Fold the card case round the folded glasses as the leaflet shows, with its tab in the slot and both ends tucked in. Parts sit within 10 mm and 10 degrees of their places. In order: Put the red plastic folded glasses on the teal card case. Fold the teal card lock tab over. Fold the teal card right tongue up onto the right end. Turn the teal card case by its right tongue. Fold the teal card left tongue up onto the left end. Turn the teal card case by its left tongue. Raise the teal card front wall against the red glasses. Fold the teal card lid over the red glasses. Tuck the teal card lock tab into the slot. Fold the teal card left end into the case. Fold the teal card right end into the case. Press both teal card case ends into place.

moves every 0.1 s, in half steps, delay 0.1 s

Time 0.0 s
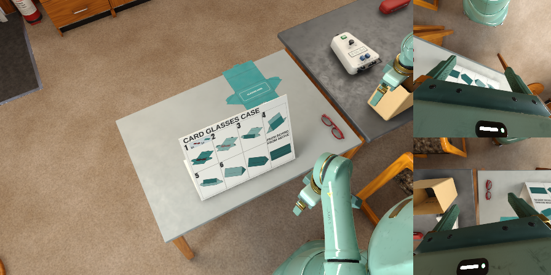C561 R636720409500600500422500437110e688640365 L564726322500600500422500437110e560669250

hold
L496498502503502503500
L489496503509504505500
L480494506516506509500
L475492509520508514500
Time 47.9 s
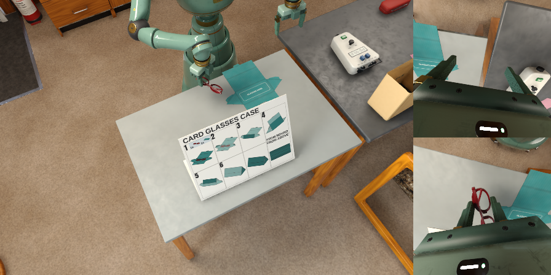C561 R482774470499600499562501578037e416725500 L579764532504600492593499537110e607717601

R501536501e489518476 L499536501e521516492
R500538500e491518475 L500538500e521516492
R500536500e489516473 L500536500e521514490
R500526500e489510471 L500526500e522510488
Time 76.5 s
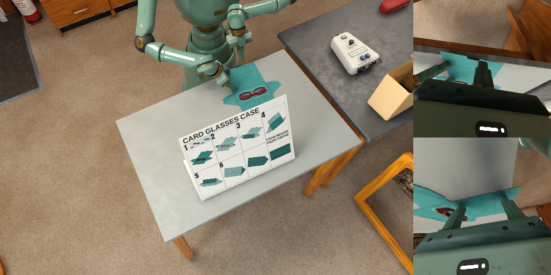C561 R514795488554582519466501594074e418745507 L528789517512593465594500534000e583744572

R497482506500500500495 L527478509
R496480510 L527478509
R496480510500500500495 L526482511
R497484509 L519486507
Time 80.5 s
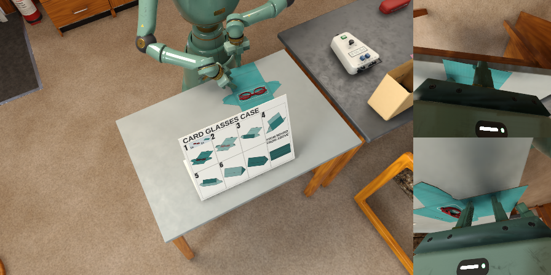C561 R515796485554582519466500594040e420745505 L522797514508597478594500534000e577745567

L501502496
L501502496
hold
hold
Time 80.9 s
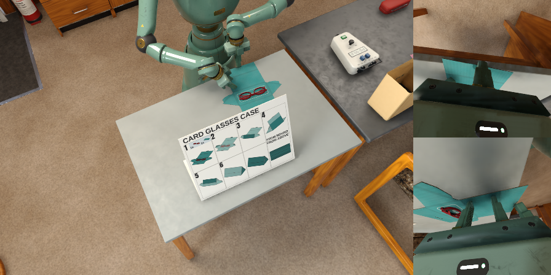C561 R515796485554582519466500594040e420745505 L522797513508597478594500534000e576744567

hold
L500502497
hold
L501502499
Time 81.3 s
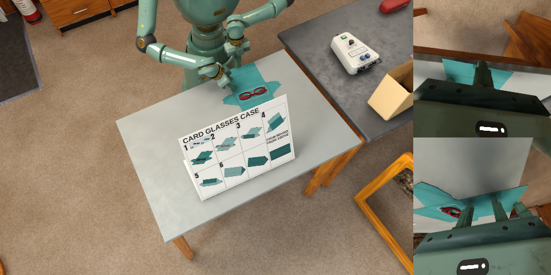C561 R515796485554582519466500594040e420745505 L522797513508597478594500534000e576744567

L501502499
hold
hold
L501500499
L500498500
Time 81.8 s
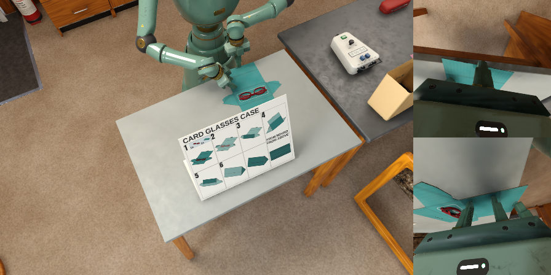C561 R515796485554582519466500594040e420745505 L522797512508597478594500534000e576744567

L499494501
L499492504
L504486507
L509482508
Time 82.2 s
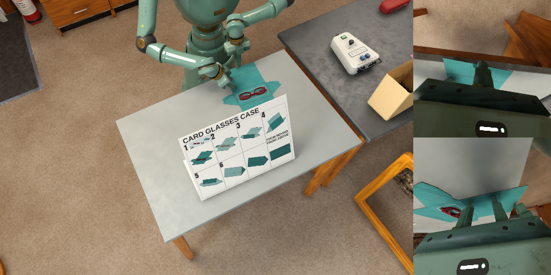C561 R515796485554582519466500594040e420745505 L523795514508597478594500534000e577744567

L512480508
L513480510
L510484507
L507488504500500500500
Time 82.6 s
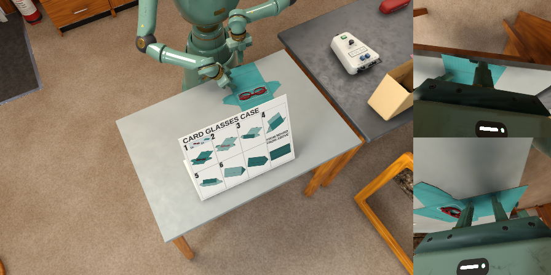C561 R515796485554582519466500594040e420745505 L525791515508597477594500534000e580743568

hold
hold
hold
R500504500 L504498501
R500502500 L510494504
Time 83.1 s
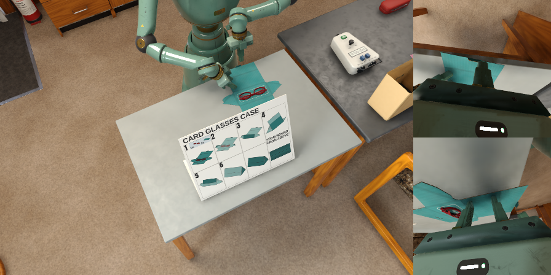C561 R515796485554582519466500594040e420745505 L526790516508597477594500534000e581743569

R499498501 L516488507
R499494501 L520484508
R500490500e500502503 L521484507
R500486500500500500495 L523484508
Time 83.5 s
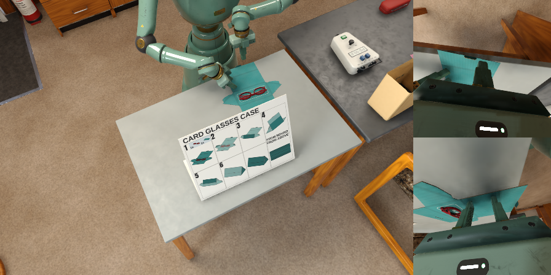C561 R515795485554582519466500594040e420745505 L529788517508597477594500534000e585742570

R499476501 L521484509
R500466500500500500495 L521482509
R500464503 L521482509
R500466503500500500495 L520484508
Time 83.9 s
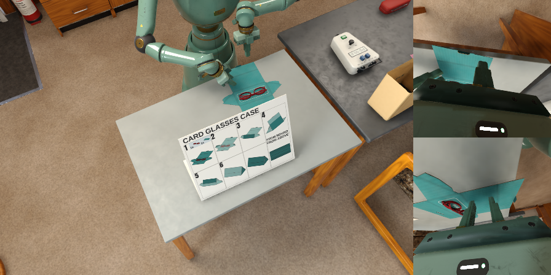C561 R515788485554582519466500594030e419743504 L534784519508597477594500534000e589739572

R500472500 L517488505
R501482499500500500495 L511492505
hold
R500498500500500500495 L501500501
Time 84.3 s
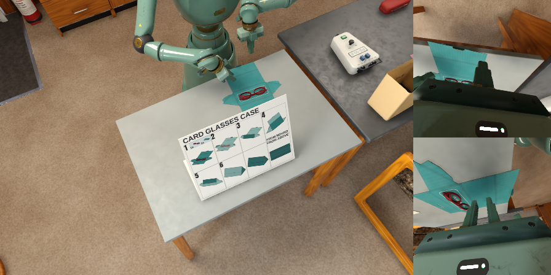C561 R515784485554582519467500594020e418742502 L537782520508597477594500534000e591738573

R499498501
R499498501500500500495
hold
R500500500500500500497
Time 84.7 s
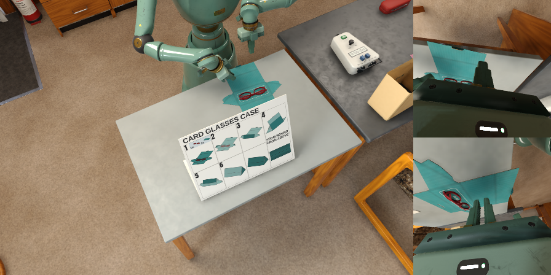C561 R515784485554582519467500594010e418742502 L537782520508597477594500534000e591738573

hold
R500500500500500500497
B503500500
B509500500
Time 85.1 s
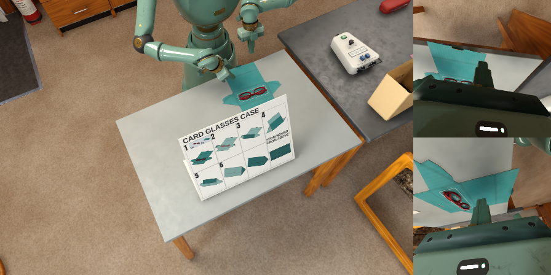C561 R515784485554582519467500594000e418742502 L537782520508597477594500534000e592738573

B515500500
R501500499 B520500500
B522500500
B523500500
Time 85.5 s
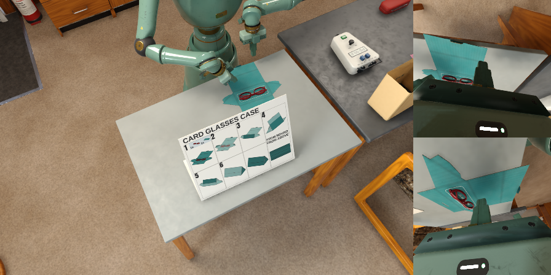C561 R518784479554582519467500594000e422742495 L540782513508597477594500534000e595738566

B522500500
B520500500
B515500501
B509500501
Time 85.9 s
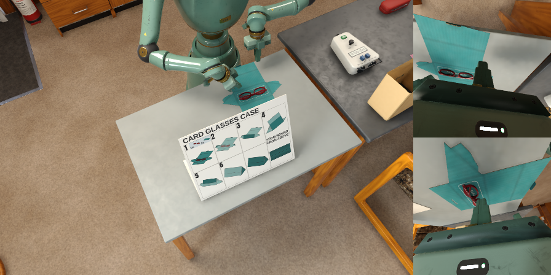C561 R522784470554582519467500594000e426742487 L545782505508597478594500534000e599738559

hold
hold
hold
hold
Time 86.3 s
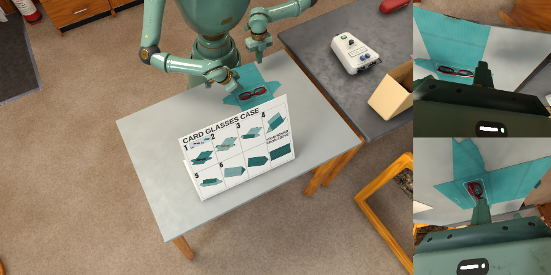C561 R523784469554582519466500594000e426742486 L545782504508597477594500534000e599738558

L503500497500508500540
L506500494499516501540
L510500490497522500540
L511500488497528500540
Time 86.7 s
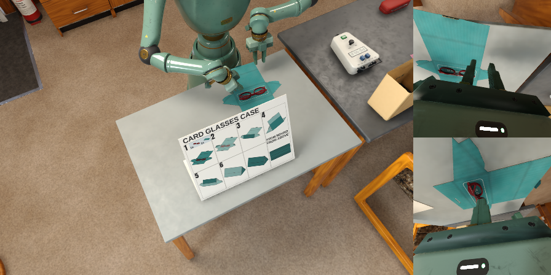C561 R523784469554582519466500594000e426742486 L546782503506597476597501526052e601738559

L512500487499532501540
L512502487497534503530
L511502486497534503500
L510500487499534501500
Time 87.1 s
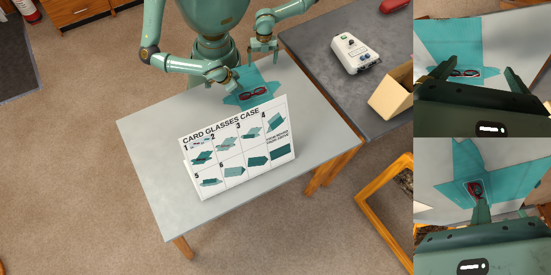C561 R523784469554582519466500594000e426742486 L549783500498597474600502499110e605735561

L511500486497532500500
L511500486496532502500
R506500503501504499500 L511500486497532503500
R514498505500508497500 L512500487497534503500
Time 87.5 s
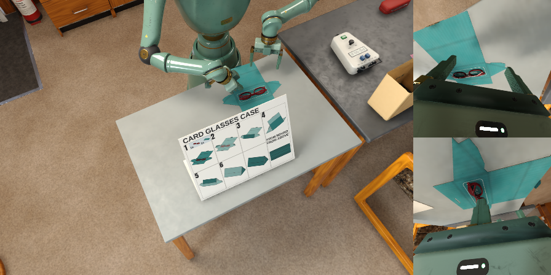C561 R523784469554582519467500594000e426742486 L551783497491596474597503477110e607733562

R521498509498512496500 L512500487497534500500
R527500512500514494500 L511500488497532500500
R530500512501516493500 L512500487499532501500
R531500510501518493500 L512500487497532503500
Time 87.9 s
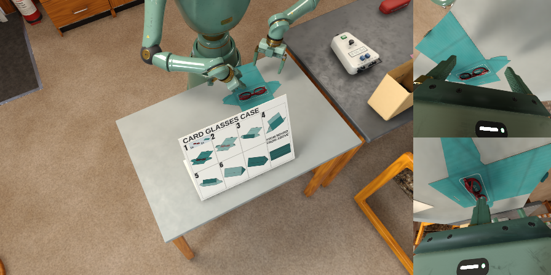C561 R528784471558580514476501597000e429745489 L553783494484596475588503453110e609731563

R531500510501518493500 L511502488497532503500
R531500513500516494500 L511502488497534500500
R531500513500516494500 L511500488497534500500
R533498512498516493500 L511500488497532503500
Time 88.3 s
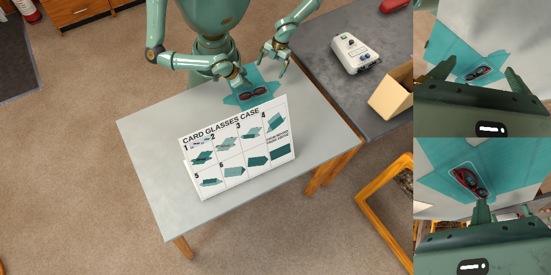C561 R535785474563577506488501599000e432749493 L556784491477595479574503432110e610729562

R533496512500516492500 L512502490497532503500
R530498512501516493500 L512502490499532501500
R529500511500518494500 L511500488497532500500
R527500509500518494500 L512500487497532500500
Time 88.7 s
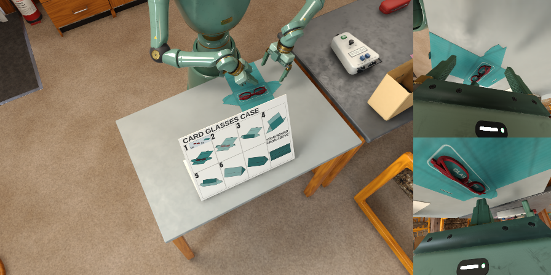C561 R542784476567574499501501600000e437753499 L559784488471594484555503416110e610728560

R529500511501516493500 L512502490499534501500
R530498512501516493500 L512502490497534503500
R530500512500514494500 L514500488496532502500
R530502509498512496500 L512500490497532500500
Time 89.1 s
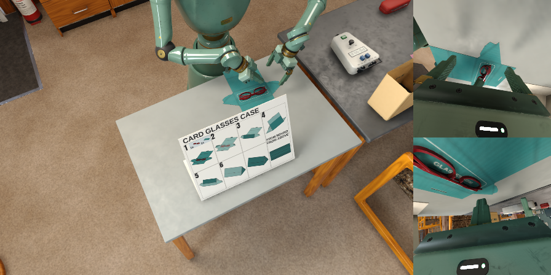C561 R549785478570571491513500599000e442756505 L562785486466593490532502405110e609727557

R528510502 L512500490497532500500
R527514498 L514502488499532501500
R528512496 L514502488499532501500
R527510498 L512500490497532500500
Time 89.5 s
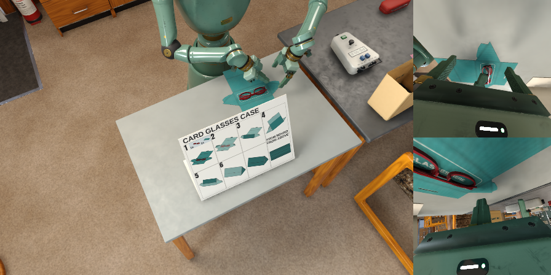C561 R555787479571570487517500598000e448757506 L565785483463593498507500400110e607726552

R527510498 L511500491497532500500
R527512498 L511504491499530501500
R523512497 L501512487499518501500
R517510497 L490522488
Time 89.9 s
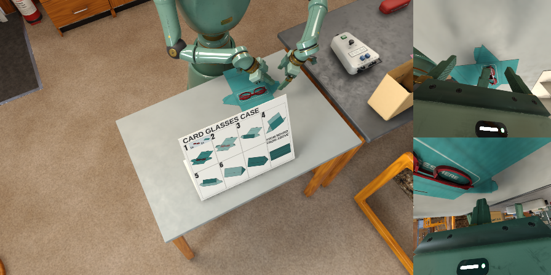C561 R561790478571570487517500599000e454756506 L567786481463593505484499401110e604726548

R507510498 L484524491
R500512500 L484524488499500499500
R499512501 L484524488
R499512501 L484524491
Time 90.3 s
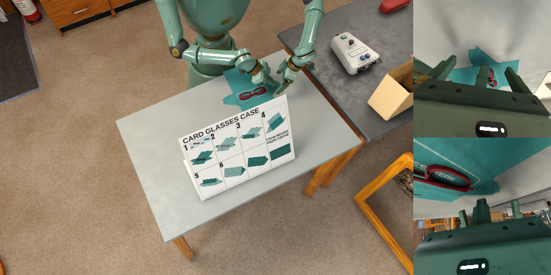C561 R563792477571570487517500599000e455756506 L564791478463593505483498401110e599728545

R500508500 L489518495
R500504500 L491512495
hold
hold
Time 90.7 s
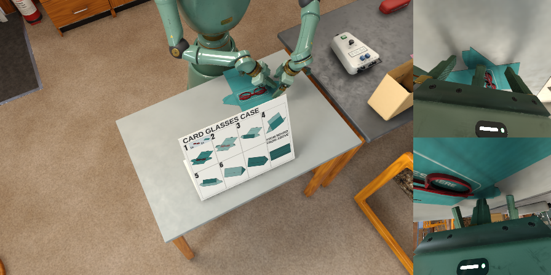C561 R563794477571570487517500598000e455756506 L562795477463593505483498401110e597729544

hold
L499500501
hold
R500502500
R500504500 L499500499
R500504500500502500500 L500502497500502500500
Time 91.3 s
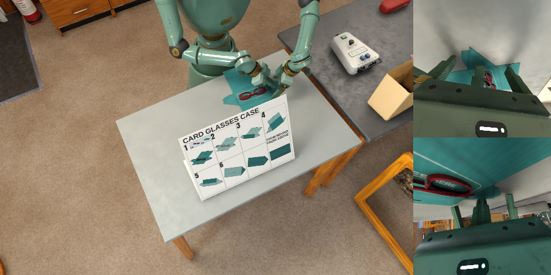C561 R563795477571570487517500598000e455756506 L561795477463593505483498401110e596730544

R499506501 L500504497
R499508501 L499504499
R500506500 L499504499
R500508500500502500500 L500504497
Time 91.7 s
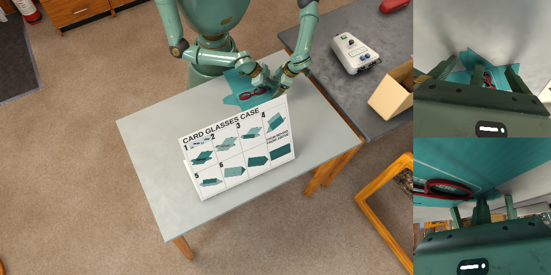C561 R563795477571569487518500598000e455756507 L561796476463593505482498402110e595730543

R500510500 L501502499500502500500
R497510500
hold
hold
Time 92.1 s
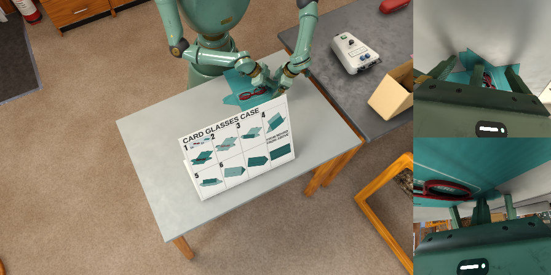C561 R563795477571569486519500598000e455756507 L561796476463593506482499402110e595730542

hold
L503502497
L501502496
L501502496
L501502493
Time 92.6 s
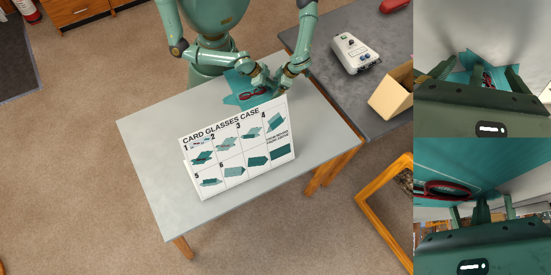C561 R563795477571569486519500598000e455757507 L561796476463593506482499402110e594730542

L501502493
L500502492
hold
L500502494
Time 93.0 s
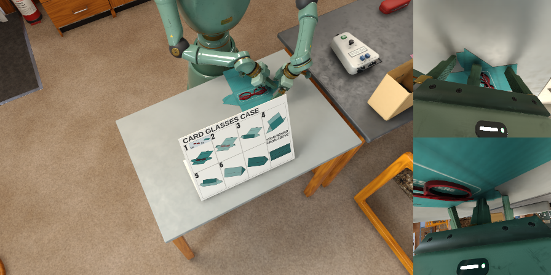C561 R563795477571569486519500598000e455757507 L561796475463593506481499402110e594729541

L500502494
L500500494
L500498494
hold
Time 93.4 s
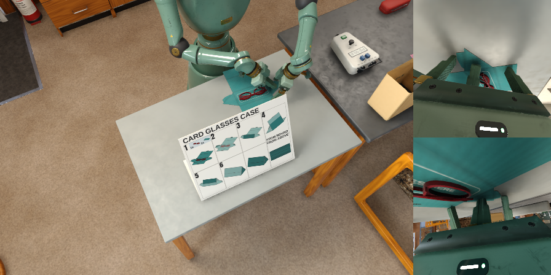C561 R563795477571569486519500598000e455757507 L561796474463593506481499402110e593729540

L498496496
hold
L500494497
hold
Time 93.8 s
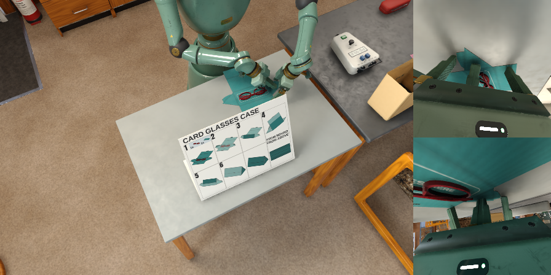C561 R563795477571569486519500598000e455757507 L561796474463593506481499402110e594729540

L500496497
L499496499
L499494499
hold
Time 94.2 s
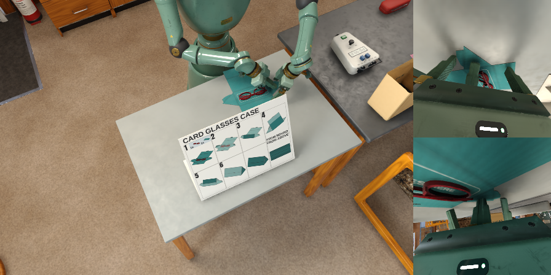C561 R563795477571569486519500598000e455757507 L561795473463593505481498402110e594729540

L501498499
L500496497
hold
hold
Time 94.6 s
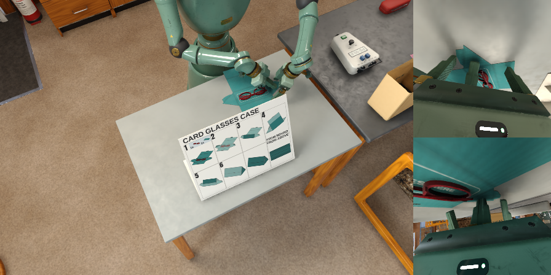C561 R563795477571569486519500598000e455757507 L561794473463593505481498402110e594728540

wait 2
R500510500 L500502503
L500504506
R499512501 L502504507
L502504504
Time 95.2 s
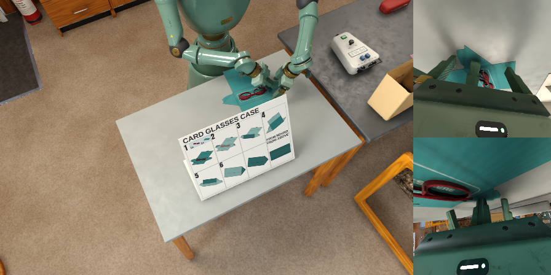C561 R563795477571568486519500598000e455756507 L561795474463593505482498402110e594729541

R497514500 L502504504
L500506503
L500506500
L499506499
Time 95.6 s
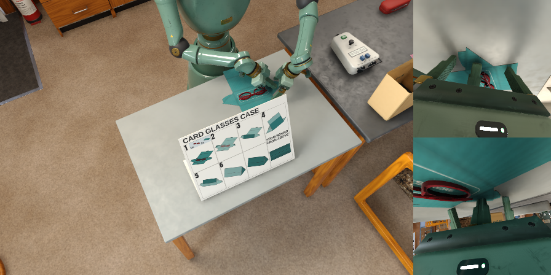C561 R563795477572568486519500598000e455757507 L561796475463593505481498402110e594729541

L499506499
R497516500 L501504499
L501504499
hold
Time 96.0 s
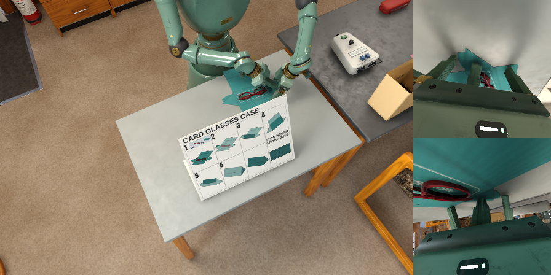C561 R563795477572568486519500598000e455756507 L561796475463593506481499402110e594729541

hold
hold
hold
L500502497
L500502494
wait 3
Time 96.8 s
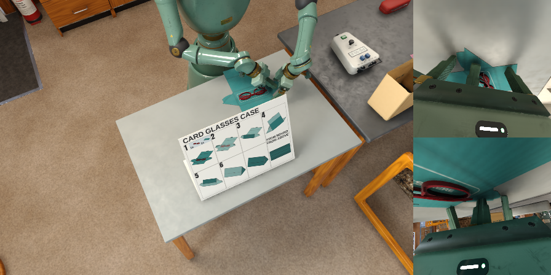C561 R563795477572568486519500598000e455757507 L561796474463593506482499402110e593729540

L500502497
L498502496
L500502494
L500500494
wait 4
L500498494
hold
L500496494
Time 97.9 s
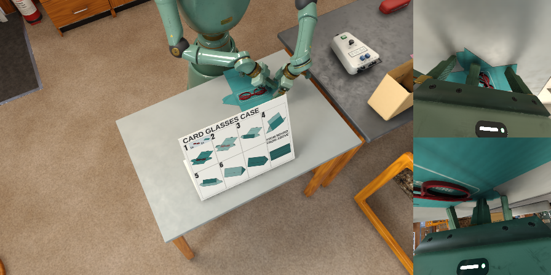C561 R563795477572568486519500598000e455757507 L561796474463593506482499402110e593729540

L500494494
L500494494
hold
L500498497
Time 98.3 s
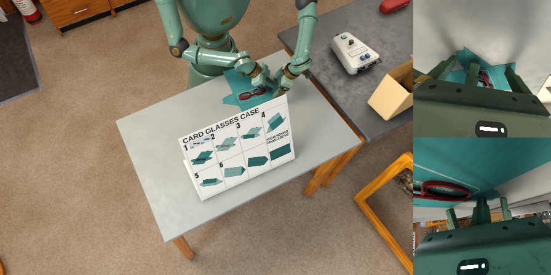C561 R563795477572568486519500598000e455757507 L561795473463593505481498402110e593729540

hold
hold
hold
L501500501500500500462
L502500504
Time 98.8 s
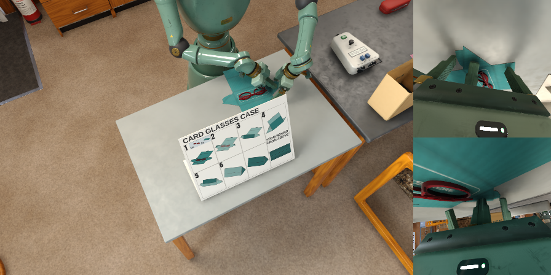C561 R563795477572568486519500598000e455757507 L561795473463593505481498402095e593729540

L502500507
L503500508
L503500508
L502500510
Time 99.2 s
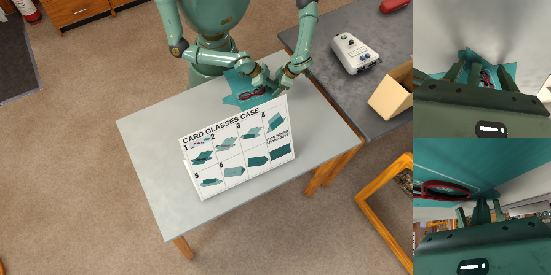C561 R563795477572568486519500598000e455757507 L562795475463593505482498402072e595729542

L502500510
L502500510
L502498510500502500500
L502498510
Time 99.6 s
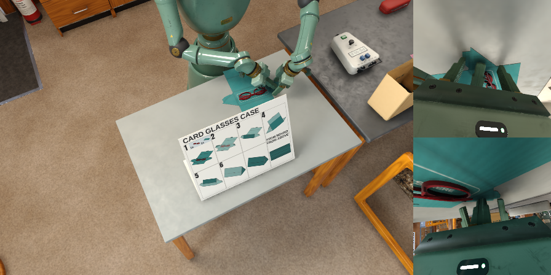C561 R563795477572568486519500598000e455757507 L562795477463593505481498402072e597730544

L503500508
L503500508
L502500507
hold
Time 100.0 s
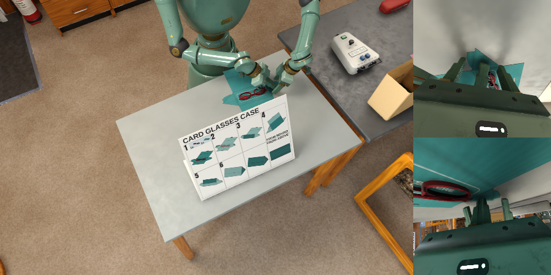C561 R563795477572568486519500598000e455757507 L562795479463593505481498402072e598730546

L500500500
hold
L500498500
hold
hold
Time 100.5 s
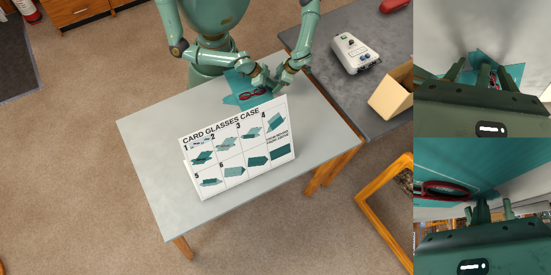C561 R563795477572568486519500598000e455757507 L562794480463593505481498402072e598730546

L500502500
hold
L501504499
hold
L500504497
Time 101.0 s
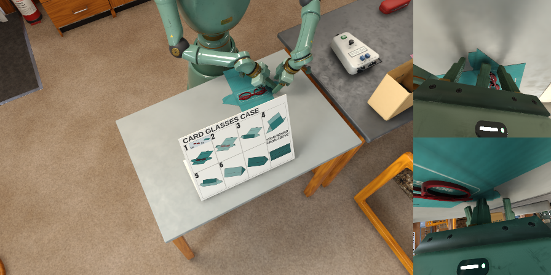C561 R563795477572568486519500598000e455757507 L562795479463593505481498402072e598730546

hold
L500504500
hold
L500504500
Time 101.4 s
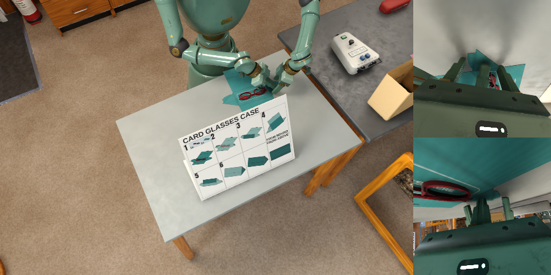C561 R563795477572568486519500598000e455757507 L562796479463593505481498402072e598730546

hold
L501504499
hold
hold
